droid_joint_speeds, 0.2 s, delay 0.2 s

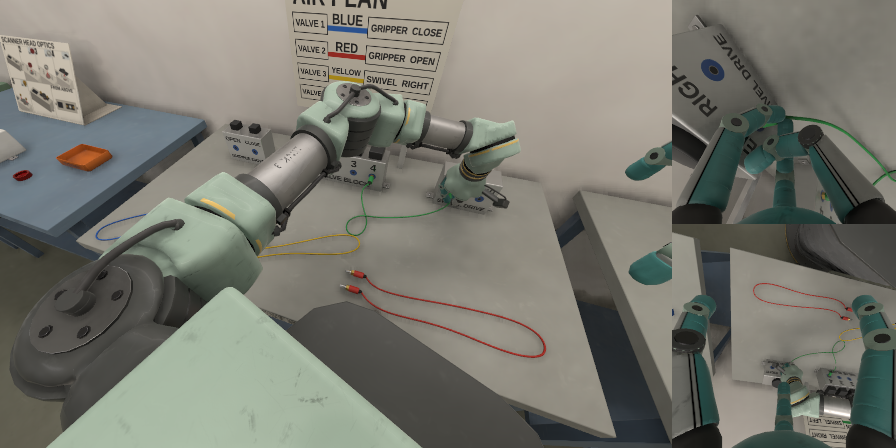R joints 123 30 -77 105 -106 140 122, 364 -122 385, 0 0 -100, 0 100 0, 142, tips 0 -82 147, 71 41 147, -71 41 147. L joints 94 12 -106 68 -126 85 -127, 668 82 62, 33 10 -94, -89 -28 -35, 14, tips 0 -28 101, 8 -3 145, -8 -3 146. Torso joints 305. Base. Head 36 49. Camera 89 46 536, 52 39 -76, 59 -80 0

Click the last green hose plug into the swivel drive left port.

[0.00, 0.00, 0.00, 0.00, 0.00, 0.00, 0.00, 0.00, 0.000, 0.000, 0.000, 0.000, 0.000, 0.000, 0.000, 0.000, 0.000, 0.00, 0.00, 0.00, 0.01, 0.00, 0.00, 0.00, 0.89, 0.000, 0.000, 0.005, -0.018, 0.005, -0.019, 0.000, 0.000, 0.000, 0.000, 0.000, 0.000, 0.00, 0.00, 0.00]
